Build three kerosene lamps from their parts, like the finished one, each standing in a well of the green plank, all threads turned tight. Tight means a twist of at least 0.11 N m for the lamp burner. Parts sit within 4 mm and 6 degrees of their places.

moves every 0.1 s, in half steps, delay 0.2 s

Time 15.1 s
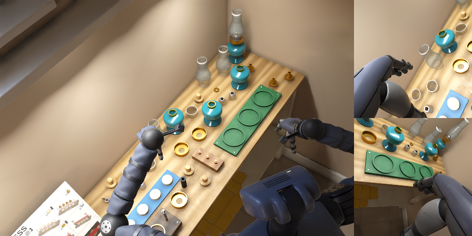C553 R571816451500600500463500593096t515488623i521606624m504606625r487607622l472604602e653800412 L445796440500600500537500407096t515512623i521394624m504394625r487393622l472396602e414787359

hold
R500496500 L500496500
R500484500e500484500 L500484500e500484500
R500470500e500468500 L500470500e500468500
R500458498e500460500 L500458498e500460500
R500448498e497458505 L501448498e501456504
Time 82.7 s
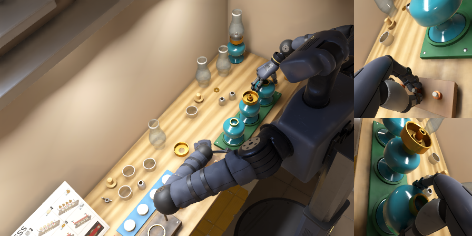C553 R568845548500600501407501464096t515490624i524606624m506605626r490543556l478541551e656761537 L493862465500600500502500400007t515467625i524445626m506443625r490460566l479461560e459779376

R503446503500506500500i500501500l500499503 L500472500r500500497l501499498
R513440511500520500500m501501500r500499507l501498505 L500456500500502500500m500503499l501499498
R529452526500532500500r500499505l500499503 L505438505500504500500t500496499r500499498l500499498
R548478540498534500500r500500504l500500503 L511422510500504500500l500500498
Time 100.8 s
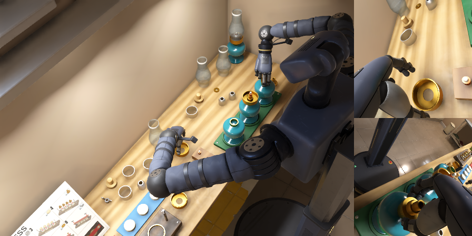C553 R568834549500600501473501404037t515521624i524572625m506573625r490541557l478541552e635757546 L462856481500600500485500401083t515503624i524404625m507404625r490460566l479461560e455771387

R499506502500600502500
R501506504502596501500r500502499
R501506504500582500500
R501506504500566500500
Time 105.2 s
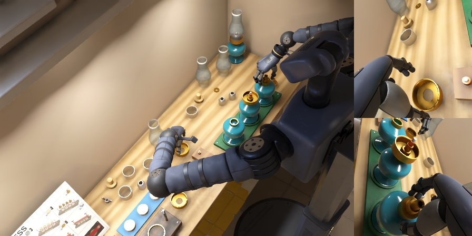C553 R568834549501600500410501456051t515513625i524580626m506580626r490540566l479539560e657754538 L462857481500600500485500401083t515503624i524404625m507404625r490460566l479461560e455771387

R500500500500396500500e417516530
R500500500500396500500
R500500500502396500500
R500500500502394500500e414502518
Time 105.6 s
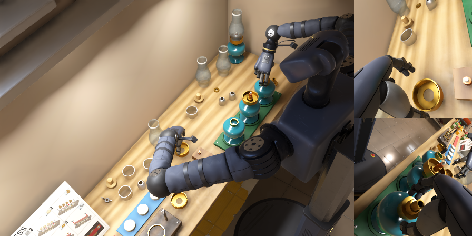C553 R568834549499600500465499406051t515513625i524580626m506580626r490540566l479539560e642758544 L462856481500600500485500401083t515503624i524404625m507404625r490460566l479461560e455771387

R500500500501394498500
R500500500501396498500
R500500500502396500500
R500500500502394500500e453492503
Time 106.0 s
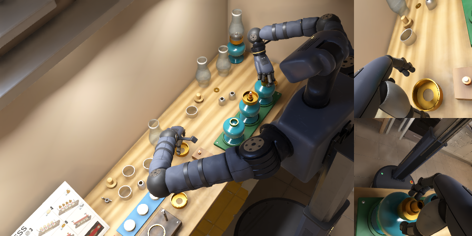C553 R568834549499600499543499410051t515513625i524580626m506580626r490540566l479539560e624759548 L462857481500600500485500401083t515503624i524404625m507404625r490460566l479461560e455771387

R500500502502412500500
R500500502502454500500
hold
hold
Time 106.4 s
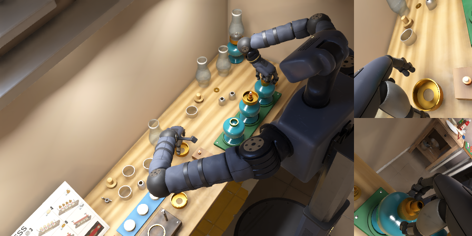C553 R568834549500600499591500458051t515513625i524580626m506580626r490540566l479539560e615758548 L462856481500600500485500401083t515503624i524404625m507404625r490460566l479461560e455771387

R500500500t500503500i499497500m500497500 L502520500
R500500498t500511500i499489500m500489500 L502540500
Rt500512500i500488500m500488500 L500546500
Rt500503499i500498499m500498499 L500542500
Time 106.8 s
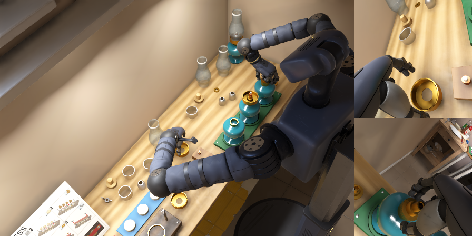C553 R568834549500600500592500460048t515515625i524578626m506578626r490540566l479539560e614758548 L463860481500600500485499401083t515503624i524404625m507404625r490460566l479461560e455772388

Rt501512497i499496498m500496497r500500498l500500498 L501532498
Rt502525493i498490497m499490495r500500497l500500497 L500518500
Rt503532490i498485497m499485495 L498508500
R500500500t503530491r500500497l501501497
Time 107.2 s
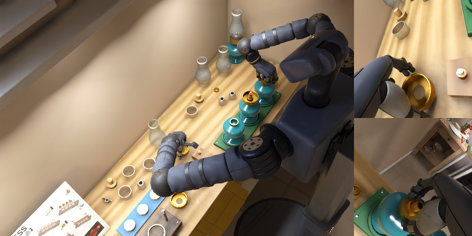C553 R568834549500600500591500460038t515520624i524573625m507573625r490540565l479539559e614758548 L463868481500600500485500401083t515503624i524404625m507404625r490460566l479461560e457777390

R502508500t503531490i499484496m500484495r500500497 L501500498
R501516498500506500500l501501498
R502516500500544500500r500500497l500500498 L500500500
R502516500500584500500l500500498e524510498
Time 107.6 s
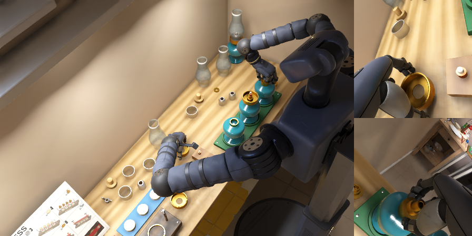C553 R567835549500600500591500459036t515521624i524572625m506573624r490540561l479540555e614758548 L463868480500600500485500401083t515503624i524404625m507404625r490460566l479461560e457777390

R500516500498602500500e538510497
R500514500498606500500t503532490r500501498l500501498e550510496
R502514500500606500500e562506493
R500516500500606500500
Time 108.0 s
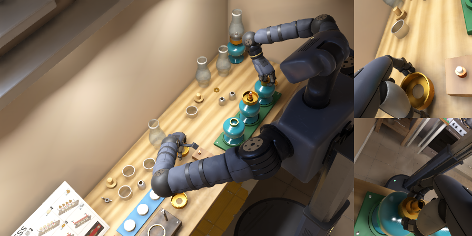C553 R568835549500600500551500414036t515521624i525572625m507573624r490540559l479540553e619759548 L463868481500600500485500401083t515503624i524404625m507404625r490460566l479461560e457777390

R500516502500606500500r499501498l500501499
R500514502500606502500
R500514502500606502500e585486476
R500514502498606500500r500502499
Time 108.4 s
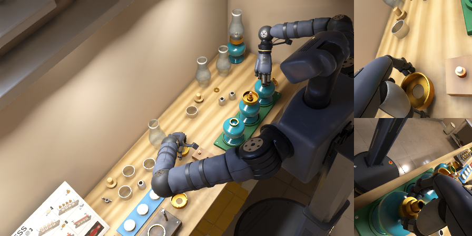C553 R568835549500600501473501404036t516521624i525572625m507572624r490541557l478541551e634759546 L463868480500600500485500401083t515503624i524404625m507404625r490460566l479461560e457777390

R500514502498600500500
R500514502500594500500
R500514502500582500500
R501514504500566500500
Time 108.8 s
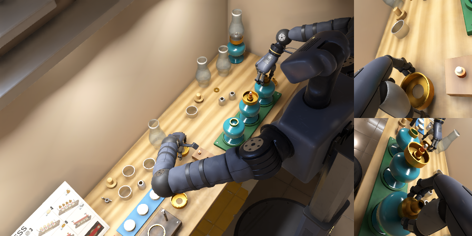C553 R568835549500600500414500450036t516521624i525572625m507572624r490543556l478542551e652756540 L463868480500600500485500401083t515503624i524404625m507404625r490460566l479461560e457777390

R501514504500556500500
R500514502500552500500
R502514501500552500500
R502514501498552500500
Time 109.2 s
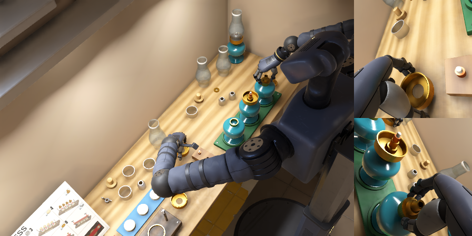C553 R568835549500600500400500497036t516521624i525571625m507572624r490543556l478542551e660753536 L463868480500600500485500401083t515503624i524404625m507404625r490460566l479461560e457777390

R500514502498552500500e506518492
R500514502500552500500e503526493
R502514501500560498500e499528496
R500514502500574498500e490540500
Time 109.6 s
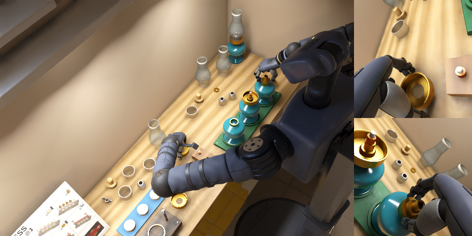C553 R567835548500600500406500535036t515521624i524571625m507572624r490543556l478542551e663753534 L463868480500600500485500401083t515503624i524404625m507404625r490460566l479461560e457777390

R501514504500586500500
R503514503500596500500
R503514503500604500500
R503514505500606498500
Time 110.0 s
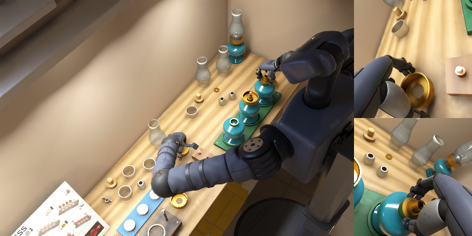C553 R567835548499600500441500580036t513521624i525571625m507573624r490543556l478542551e661761534 L463868480500600500485500401083t515503624i524404625m507404625r490460566l479461560e457777390

R505512505500598498500t510531490i497486497m498483495
R507512503500560498500
R508512500499522496500t514532490
R509512502
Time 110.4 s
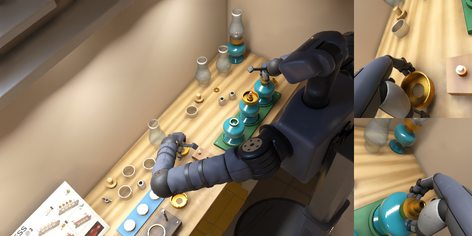C553 R566835549498600500507500600035t508522623i525570625m507574625r490543556l478542551e646775537 L462868480500600500485500401083t515503624i524404625m507404625r490460566l479461560e457777390

Rt515532490
hold
hold
L501502504
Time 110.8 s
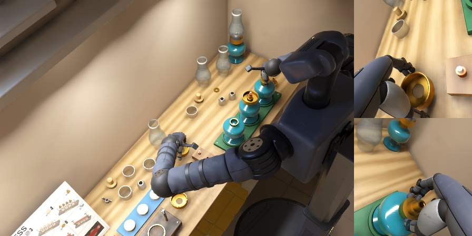C553 R567835549499600500510500599035t511521624i525570625m506573625r490543556l478542551e644777537 L462868480500600500485500401083t515503624i524404625m507404625r490460566l479461560e457777390

hold
L503502503
hold
Rt512533489i497485496
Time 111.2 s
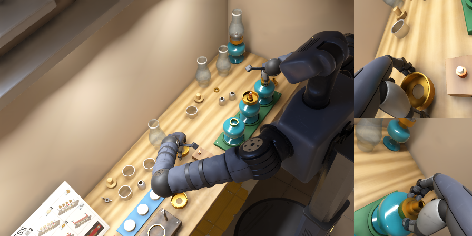C553 R567835549499600500511500599036t513521624i525571625m506572625r490543556l478542551e644777537 L462868481500600500485500401083t515503624i524404625m507404625r490460566l479461560e457777391

Rt512531491i497486497m500485495 Li500502500m500501500
R506510501t506516497i498493499m500493498 Lt500491500i500510500m500510500
R504506501t499500500i501500500m500501500 L500500502500502500500t500489500i500513500m500512500
R504502501t498498500i500501500m500502500 Lt500489500i500512500m500512500
